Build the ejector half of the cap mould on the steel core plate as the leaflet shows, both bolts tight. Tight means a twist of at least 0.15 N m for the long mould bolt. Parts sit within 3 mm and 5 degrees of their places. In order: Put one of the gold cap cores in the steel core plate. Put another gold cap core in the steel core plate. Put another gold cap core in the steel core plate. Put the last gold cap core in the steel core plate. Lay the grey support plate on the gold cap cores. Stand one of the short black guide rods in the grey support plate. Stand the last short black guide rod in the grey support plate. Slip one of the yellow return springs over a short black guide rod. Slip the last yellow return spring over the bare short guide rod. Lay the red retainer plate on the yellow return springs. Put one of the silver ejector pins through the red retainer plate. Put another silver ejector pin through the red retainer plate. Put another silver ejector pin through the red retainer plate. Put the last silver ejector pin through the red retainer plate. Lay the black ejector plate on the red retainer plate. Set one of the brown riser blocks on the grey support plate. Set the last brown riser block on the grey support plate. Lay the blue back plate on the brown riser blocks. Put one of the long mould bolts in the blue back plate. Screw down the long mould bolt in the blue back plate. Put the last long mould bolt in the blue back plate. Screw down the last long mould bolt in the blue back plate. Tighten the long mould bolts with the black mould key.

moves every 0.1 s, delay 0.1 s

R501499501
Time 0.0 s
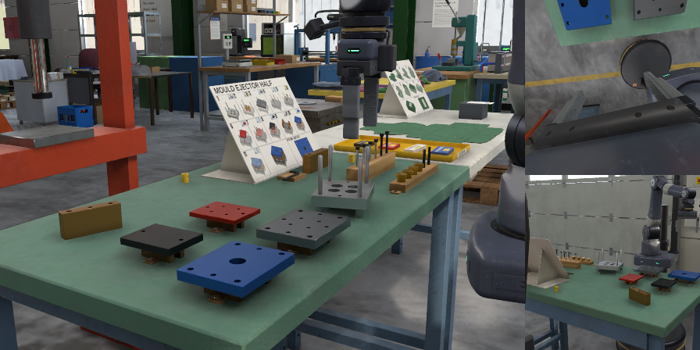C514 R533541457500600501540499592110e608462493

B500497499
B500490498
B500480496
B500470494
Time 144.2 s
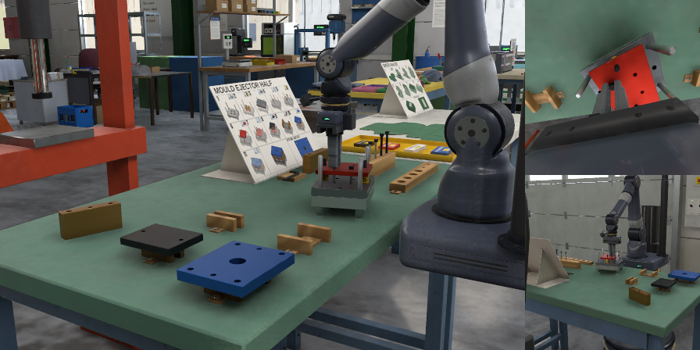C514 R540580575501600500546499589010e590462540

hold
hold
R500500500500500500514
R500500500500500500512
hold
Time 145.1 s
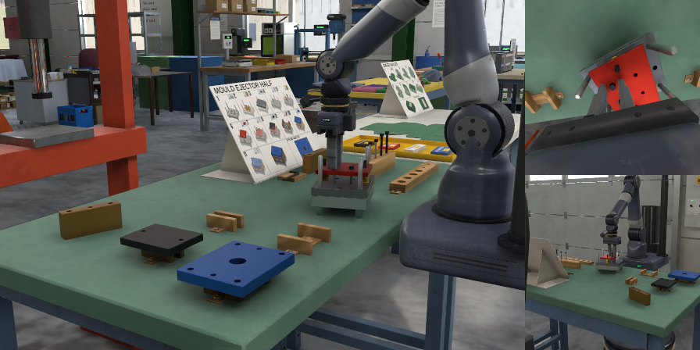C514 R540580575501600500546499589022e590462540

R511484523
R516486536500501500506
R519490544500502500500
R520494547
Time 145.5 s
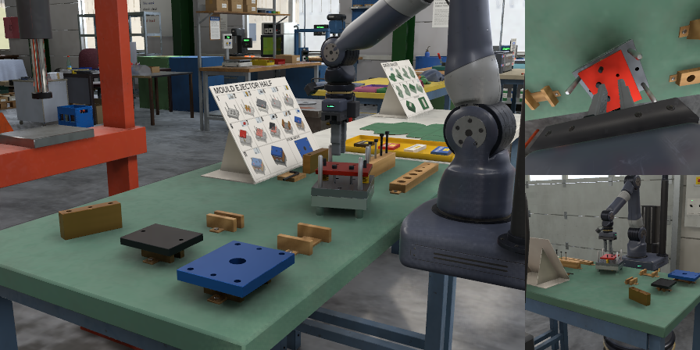C514 R544573584501600500547499588023e594462540

R521497547500501500500
R521498548500502500500
R521499549
R521499549501501499500
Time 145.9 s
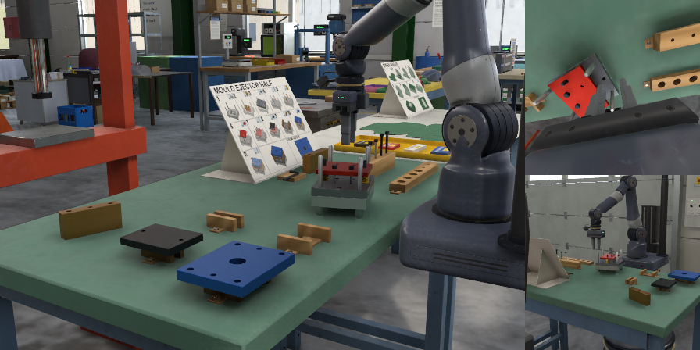C514 R553571604500600499549500587028e593463548

R520499549501501499500
R520500547501502500500
R521501548
R521502547500501500500
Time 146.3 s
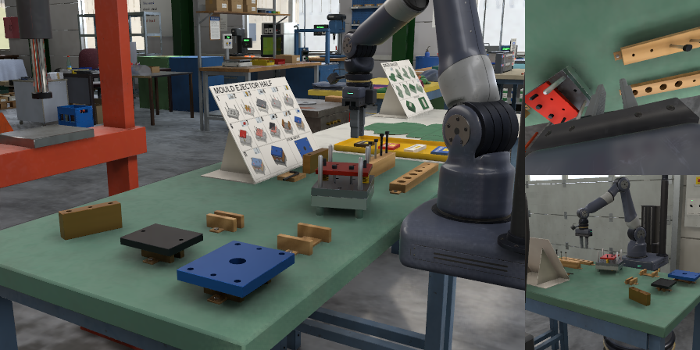C514 R562571625500600500551500586028e592466560

R520503548500502500500
R520505547
R520507545501501499500
R517510538501501499500
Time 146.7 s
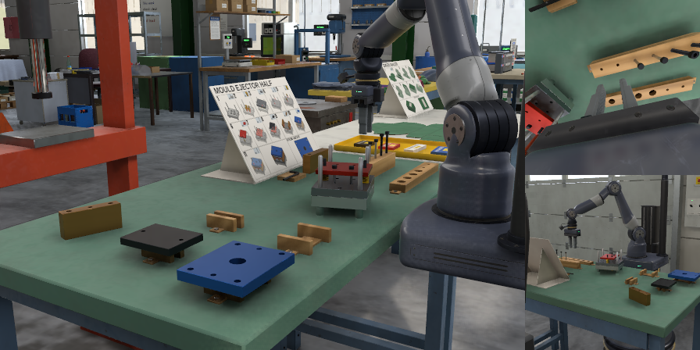C514 R572573646500600499553501585028e593473574

R511512525501501500500
R505509511
hold
R500500500
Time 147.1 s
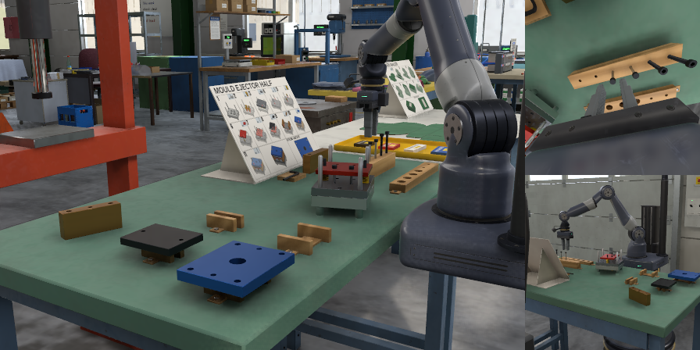C514 R577577657501600499553500585028e594479584

hold
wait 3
R500499498
hold
hold
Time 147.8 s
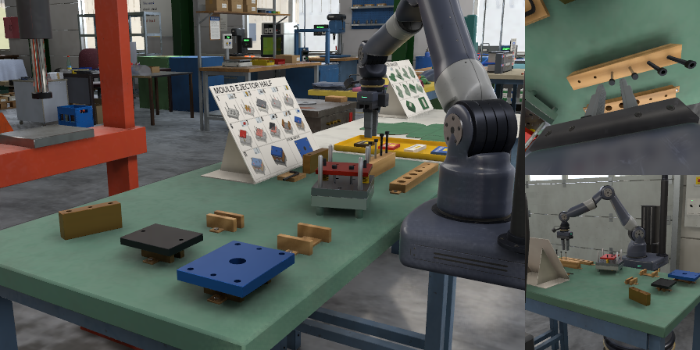C514 R577578657501600500554500584028e594479584

hold
R500504499
R500508500
R500509500
R500508500
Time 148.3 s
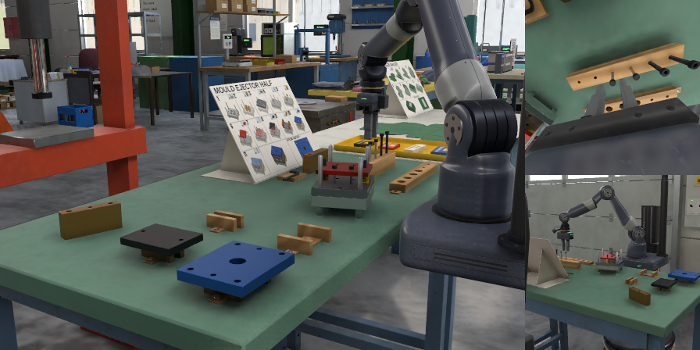C514 R577579657501600500554500584028e594479584

R500505499
R500503499
R500502500
hold
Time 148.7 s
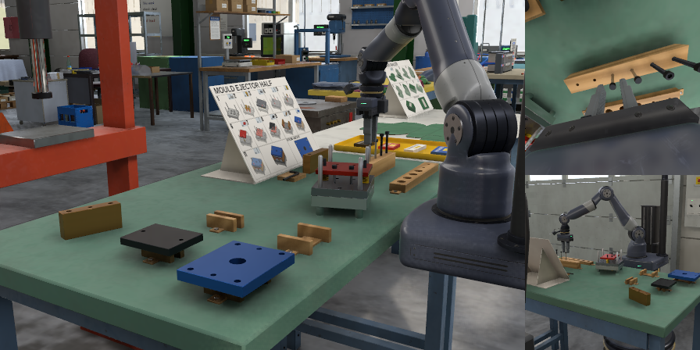C514 R577582657501600500554500584028e593480585

hold
R501499499500500500472
hold
hold
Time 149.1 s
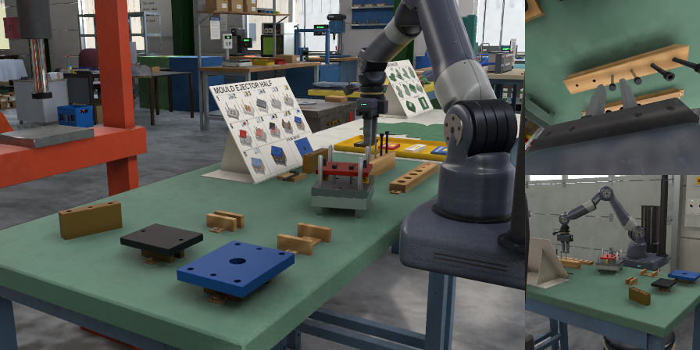C514 R577582657501600500553500584023e593480586

hold
hold
hold
R500499499
R500495499
